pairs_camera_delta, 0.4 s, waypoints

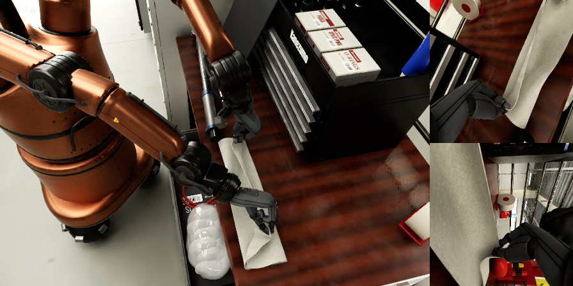R 113 183 677, 31 93 21, 95 -28 -16, 0, tips 11 35 105, 15 44 106, 5 38 53, -8 36 47. L 56 -8 828, -39 51 77, -92 -30 -27, 0, tips 6 -39 103, 15 -40 104, 5 -38 53, -8 -37 47. Camera 1417, 1 -60 -80

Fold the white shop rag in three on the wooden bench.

R: position x=-16 y=-7 z=-17 thumb thumb_x=+3 thumb_y=+15 thumb_z=-6 index index_x=+1 index_y=-16 index_z=-7 middle middle_x=+0 middle_y=+0 middle_z=+0 ring ring_x=+0 ring_y=+0 ring_z=+0 | L: position x=-15 y=-8 z=-15 rotation rx=-0.4 ry=-8.1 rz=-9.3 thumb thumb_x=+8 thumb_y=-11 thumb_z=-3 index index_x=+2 index_y=+10 index_z=-4 middle middle_x=+0 middle_y=+0 middle_z=+0 ring ring_x=+0 ring_y=+0 ring_z=+0
